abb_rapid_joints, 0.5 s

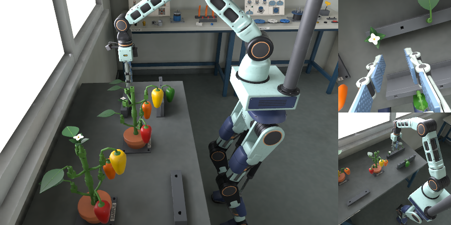R joints 10 43 0 81 -1 56 -9, 598 -97 177, -1 0 -100, -1 -100 0, 40. Torso joints 410. Base. Camera 473 1094 821, -5 -82 -58, -100 6 0
MoveAbsJ [9.9,42.8,0.4,81.3,-0.6,56.4,-8.9], vmax, fine, tool0;
g_MoveTo 40.1;
Set_torso [410.0];
Set_base [0.0,0.0,0.0];

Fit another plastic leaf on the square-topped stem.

MoveAbsJ [17.7,54.8,0.4,68.0,-0.2,57.2,-16.9], vmax, fine, tool0;
Set_base [0.0,0.2,0.0];
